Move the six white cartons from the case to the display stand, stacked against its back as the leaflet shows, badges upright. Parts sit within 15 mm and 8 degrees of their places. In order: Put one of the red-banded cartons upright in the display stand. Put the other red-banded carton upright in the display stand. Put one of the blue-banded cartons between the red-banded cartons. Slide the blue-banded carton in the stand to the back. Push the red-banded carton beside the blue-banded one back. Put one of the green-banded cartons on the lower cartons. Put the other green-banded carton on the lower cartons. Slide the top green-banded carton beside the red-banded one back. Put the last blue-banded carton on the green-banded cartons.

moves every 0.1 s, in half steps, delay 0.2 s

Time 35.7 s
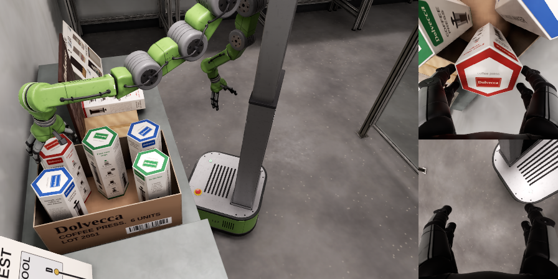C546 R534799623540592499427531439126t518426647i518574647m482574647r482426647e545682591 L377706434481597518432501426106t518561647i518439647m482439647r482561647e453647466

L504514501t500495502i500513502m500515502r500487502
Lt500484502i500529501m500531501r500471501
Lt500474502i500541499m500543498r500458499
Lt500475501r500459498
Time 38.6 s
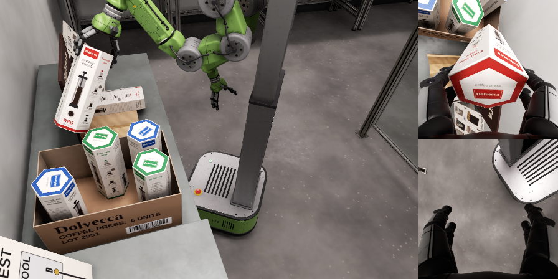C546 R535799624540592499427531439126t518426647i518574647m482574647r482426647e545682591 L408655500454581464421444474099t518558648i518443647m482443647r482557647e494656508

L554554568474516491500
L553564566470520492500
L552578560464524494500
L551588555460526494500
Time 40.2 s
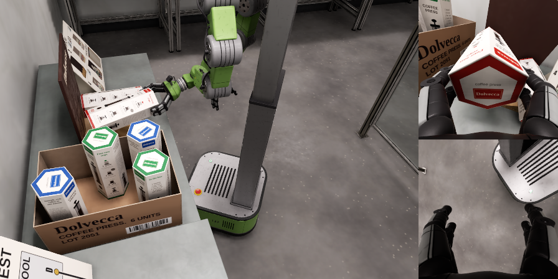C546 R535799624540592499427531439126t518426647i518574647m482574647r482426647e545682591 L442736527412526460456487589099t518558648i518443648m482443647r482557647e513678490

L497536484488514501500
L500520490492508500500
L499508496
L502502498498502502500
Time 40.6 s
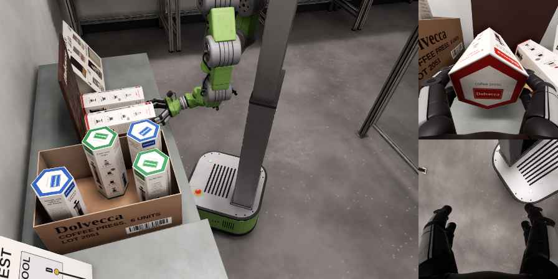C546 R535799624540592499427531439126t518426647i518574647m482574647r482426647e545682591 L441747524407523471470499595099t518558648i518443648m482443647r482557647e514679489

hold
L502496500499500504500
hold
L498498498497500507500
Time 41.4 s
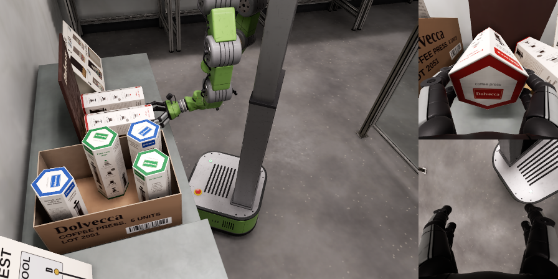C546 R535799624540592499427531439126t518426647i518574647m482574647r482426647e545682591 L439749522406521472471500596099t518558648i518443648m482443647r482557647e514680491

L493526487
L498522492500500502500t500483501i500530499m500532499r500469500
L503518493t500494501i500510501m500511501r500489501
L503514493t500501500i500499500m500499500r500501500
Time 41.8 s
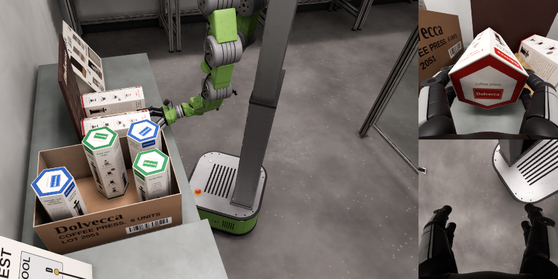C546 R535799624540592499427531439126t518426647i518574647m482574647r482426647e545682591 L436755519406519471471500596099t518558648i518443648m482443647r482557647e513681495

L502506498t500501500i500499500m500499500r500501500
L502502498t500502500i500499500m500499500r500502500
Lt500502500i500499500r500502500
Lt500506500i500496501m500496501r500506501
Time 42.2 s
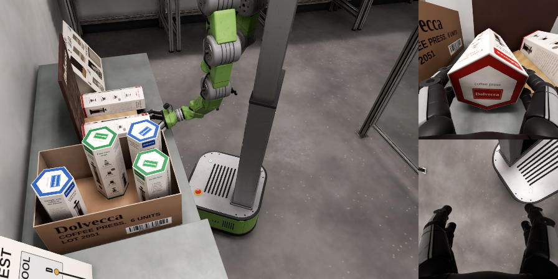C546 R535799624540592498427531439126t518426647i518574647m482574647r482426647e545682591 L436758518406519471471499596106t518561648i518439647m482439646r482560647e512682497

Lt500508499i500491500m500492501r500508500
hold
Lt500503499i500496499m500497500
L500502498i500501500
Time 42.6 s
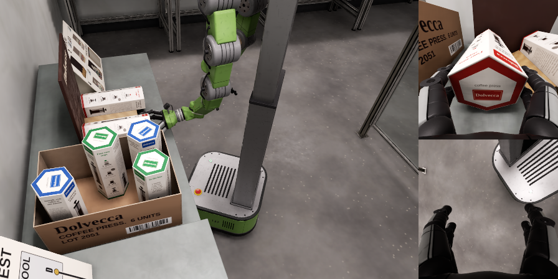C546 R535799624540592498427531439126t518426647i518574647m482574647r482426647e545682591 L436758518406519471471499596121t518568647i518431647m482432647r482567647e512682497

Lt500499500i500501500
hold
Li500500499
hold
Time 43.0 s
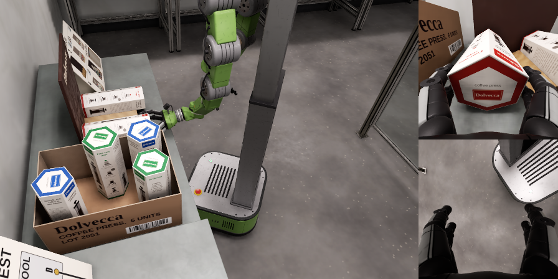C546 R535799624540592498427531439126t518426647i518574647m482574647r482426647e545682591 L436758518406519471471499596121t518568647i518431647m482432647r482568647e512682497

L511500502
L531500510
L550498516
L563498519
L561496517500498500500
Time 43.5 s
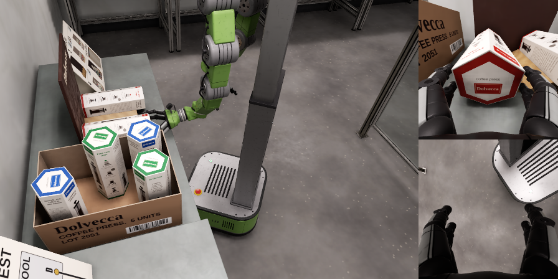C546 R535799624540592498427531439126t518426647i518574647m482574647r482426647e545682591 L442758520406519471471499596121t518568647i518431646m482432647r482568647e511682497

L548488512500496500500
L528468506505488503500
L508442500511478506500
L490424492516470507500
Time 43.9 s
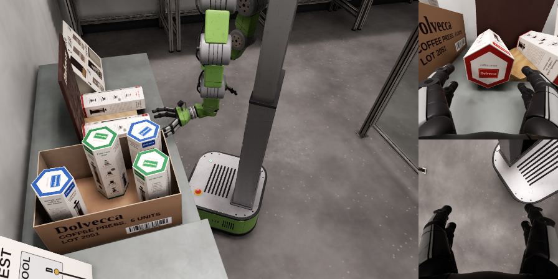C546 R535799624540592498427531439126t518426647i518574647m482574647r482426647e545682591 L452754523407518469468498595121t518568647i518431646m482432647r482568647e510681496

L477414478518462506500
L463410463518454506500
Re500502500 L454410447519448504500e524476497
L447412434519444502500
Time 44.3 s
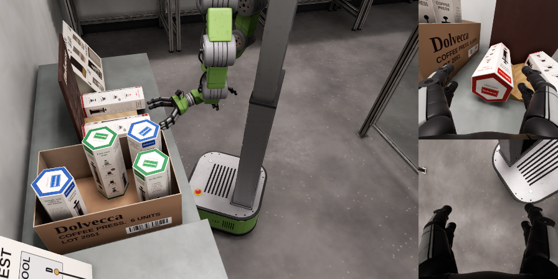C546 R535799624540592498427531439126t518426647i518574647m482574647r482426647e545682591 L448737518417521448444485582121t518568647i518431646m482432647r482568647e512677491

L444416428518442500500
L441418425520440500500
L440420421522440499500
L441422419524442499500
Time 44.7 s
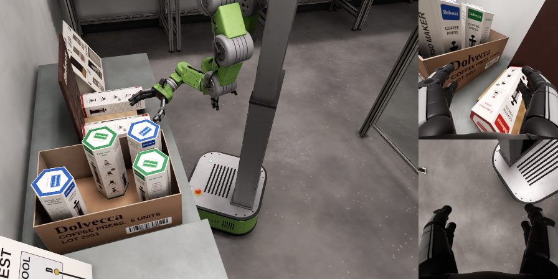C546 R535799624540592498427531439126t518426647i518574647m482574647r482426647e545682591 L437720503446533423416476549121t518568647i518431646m482432647r482568647e516673495

L441422415524442499500
L445426414526446496500
L448430413526450498500
L454440412526456498500
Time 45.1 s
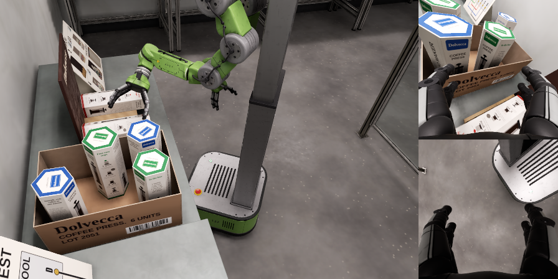C546 R535799624540592498427531439126t518426647i518574647m482574647r482426647e545682591 L424703483486552416404473500121t518568647i518431646m482432647r482568647e507670505

L460448408527458500500
L467454405527460500500
L473460402525464501500
L476468397525466503500
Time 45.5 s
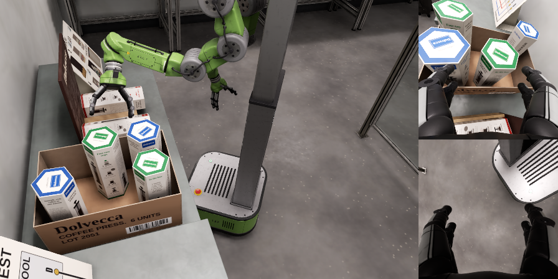C546 R535799624540592498427531439126t518426647i518574647m482574647r482426647e545682591 L417693464510568427409477466121t518568647i518431646m482432647r482568647e488664505

L478474390528466504500
L482480389528466504500
L484484389528468504500
L484490389528468506500
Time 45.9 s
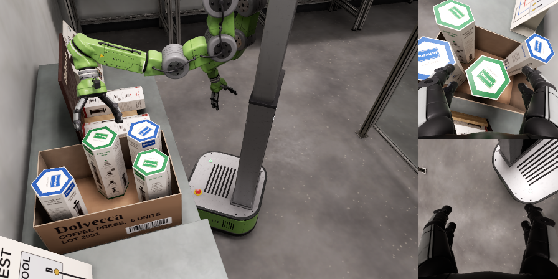C546 R535799624540592498427531439126t518426647i518574647m482574647r482426647e545682591 L412690444524579444419485443121t518568647i518431646m482432647r482568647e471656495

L486494386528468508500
L490494398524472509500
L494494417520478508500
L498496445514484507500
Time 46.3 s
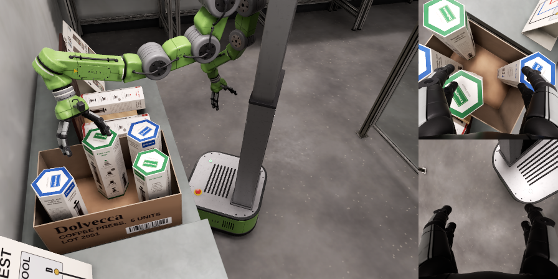C546 R534799623540592498427531439126t518426647i518574647m482574647r482426647e545682591 L409689422532589468435496424121t518568647i518431646m482432647r482568647e457645476

L501496469508490507500
L503496485503496503500
hold
hold
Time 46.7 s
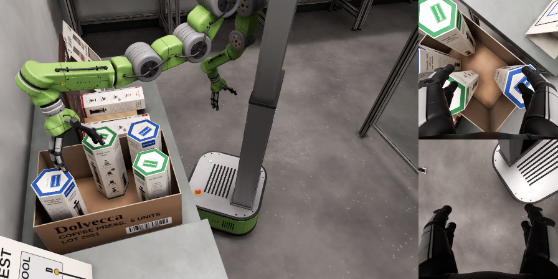C546 R535799623540592499427531439126t518426647i518574647m482574647r482426647e545682591 L408689414531592478442500418121t518568647i518431646m482432647r482568647e454640468

hold
hold
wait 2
L503496503
hold
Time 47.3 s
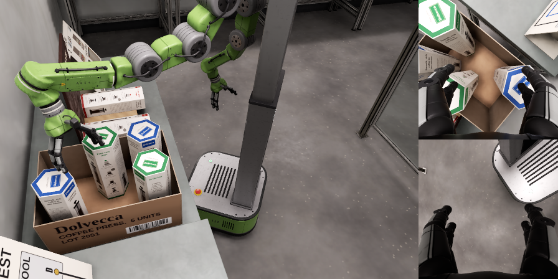C546 R534799623540592499427531439126t518426647i518574647m482574647r482426647e545682591 L408689413531592478442500418121t518568647i518431646m482432647r482568647e454640468

hold
hold
hold
B497494500
B492483500
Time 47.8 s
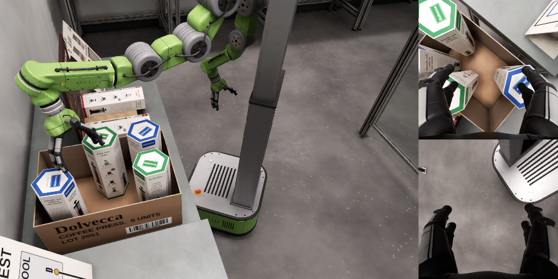C546 R534799623540592499427531439126t518426647i518574647m482574647r482426647e545682591 L408689414531592478442500418121t518568647i518431646m482432647r482568647e454640468

L508494507 B486470500
B480460500
B476452500
L510490508500500502500 B474446501
